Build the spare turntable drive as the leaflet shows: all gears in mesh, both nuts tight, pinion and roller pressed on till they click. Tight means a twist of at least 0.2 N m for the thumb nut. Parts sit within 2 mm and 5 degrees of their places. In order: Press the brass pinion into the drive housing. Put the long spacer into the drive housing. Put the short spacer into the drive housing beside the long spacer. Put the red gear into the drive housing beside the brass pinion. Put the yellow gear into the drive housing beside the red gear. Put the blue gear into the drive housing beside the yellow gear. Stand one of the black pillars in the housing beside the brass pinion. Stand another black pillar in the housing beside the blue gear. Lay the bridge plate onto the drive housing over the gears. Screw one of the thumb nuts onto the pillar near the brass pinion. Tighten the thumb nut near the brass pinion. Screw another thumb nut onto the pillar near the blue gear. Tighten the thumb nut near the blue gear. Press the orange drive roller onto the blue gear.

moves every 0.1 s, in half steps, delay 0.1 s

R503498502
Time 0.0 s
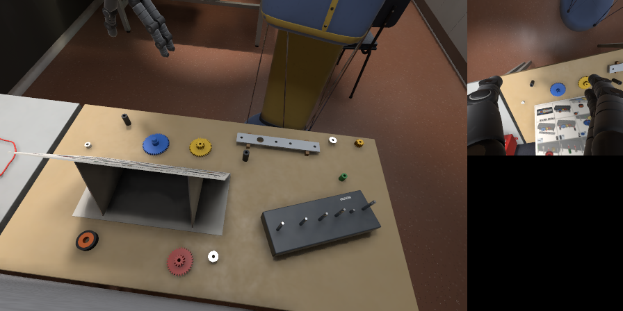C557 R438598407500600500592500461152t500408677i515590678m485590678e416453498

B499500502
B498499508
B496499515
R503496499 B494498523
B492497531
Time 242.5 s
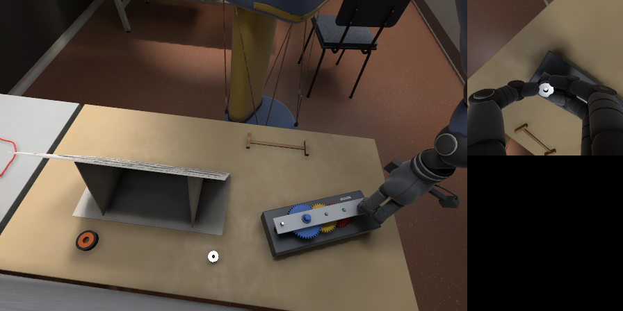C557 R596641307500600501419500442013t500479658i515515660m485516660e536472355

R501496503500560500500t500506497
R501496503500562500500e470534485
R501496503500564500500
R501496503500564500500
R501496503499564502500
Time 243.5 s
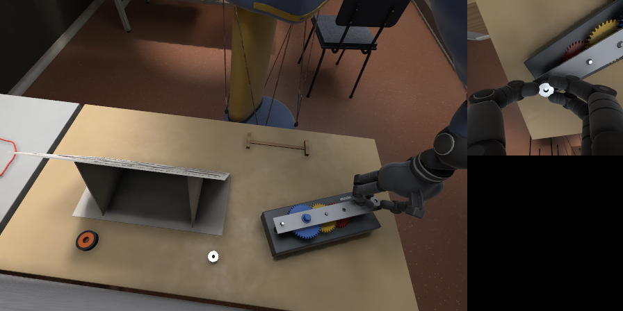C557 R596641307501600501412500548013t500479658i515514659m485517660e521484351

R500496504500484500500
hold
hold
hold
hold
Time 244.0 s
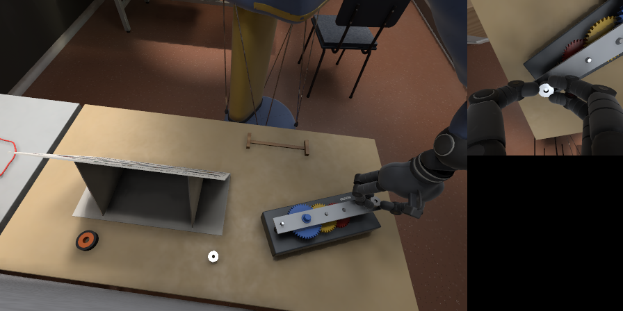C557 R596641307501600501409500542013t500479658i515513659m485517660e521484351

Rt500507497m500490496
R500496504t500511494i500493497m500487494
hold
Rt500513494i500492497m500486493
hold
R501496505500504500500
R500496504500508500500
R500496504498510499500
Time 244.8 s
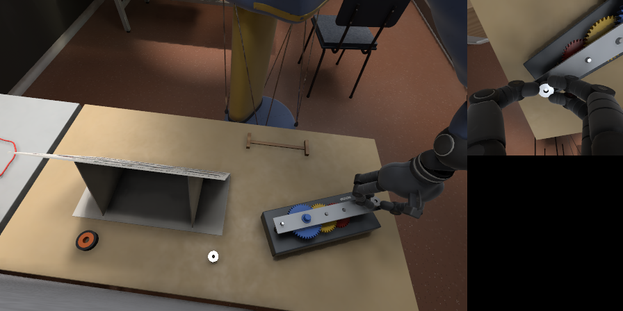C557 R596641307501600502410500544012t500480658i515513660m485516660e521484351

R500496504497512501500
R500496504499514502500
R501496505500514500500
R501496505500514500500
R500496504500514500500
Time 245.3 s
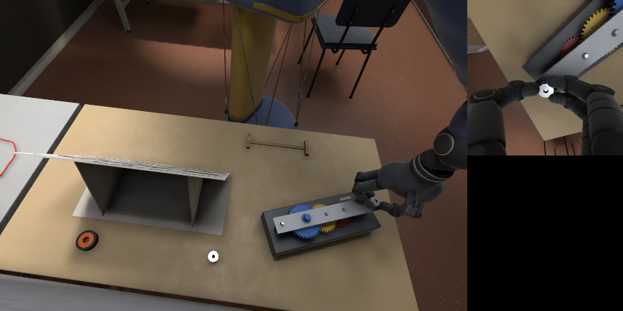C557 R596641307501600501416500554012t500480658i515512659m485517660e520485351

R501496505500514500500
R501496505500510500500
R501496505498508499500i500496498m500485492
R501496505498506499500
R501496505500506500500
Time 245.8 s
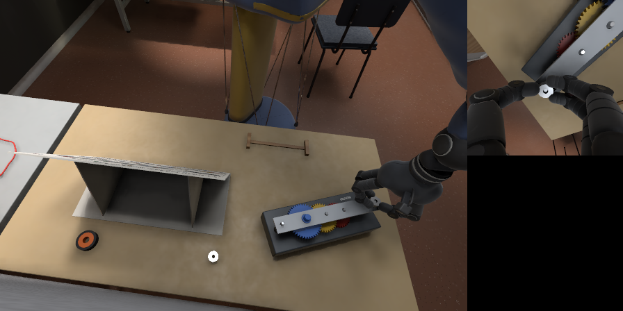C557 R596641307501600501421501562011t500480658i515510659m485517660e518486351

hold
R503496506499504502500
R503496506499506502500
R503496506500506500500
R503496506498506499500
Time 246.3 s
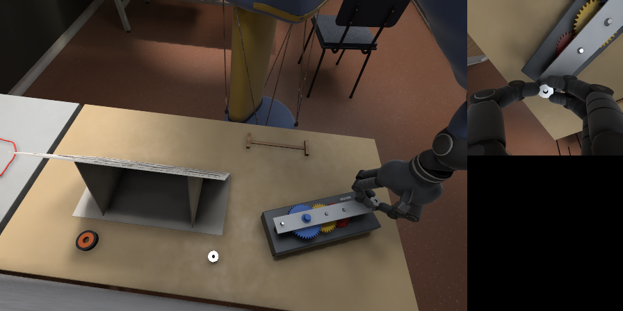C557 R596641307501600501424500565011t500480658i515510659m485517660e518486350

R501496505498506499500
R501496505499506502500
R503496506499506502500
hold
R503496506498506499500
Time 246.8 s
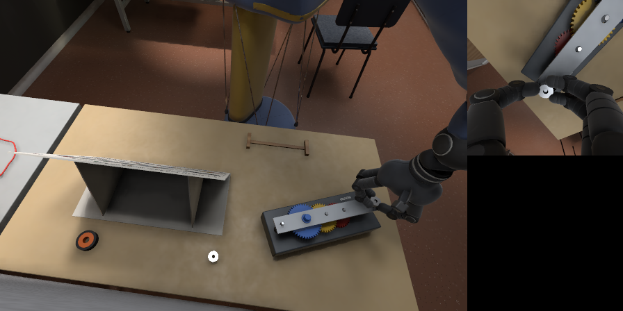C557 R596641307501600501427500568011t500480658i515510659m485517660e518487350

hold
R503496506500506500500t500512493i500498499m500484491
R504496505500506500500
R504496505500506500500
R503494506499510502500
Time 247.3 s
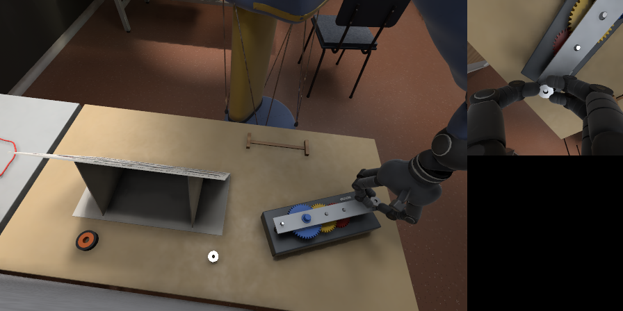C557 R595641307501600501429500571011t500481658i515510659m485517660e517487350

R504494505497514501500
R504496505498514499500
R503494506500514500500
R503496506500514500500
R504496505498516499500
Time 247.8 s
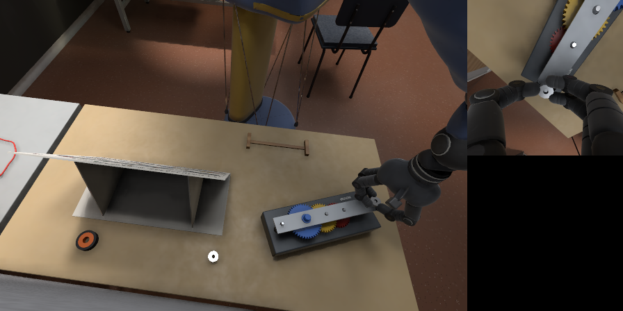C557 R595641307501600501439500579010t500481658i515510659m485517660e516489350

R503494506497516501500
R503494506499514502500
R503496506500510500500i500499500m500483491
R501496503500498500500
hold
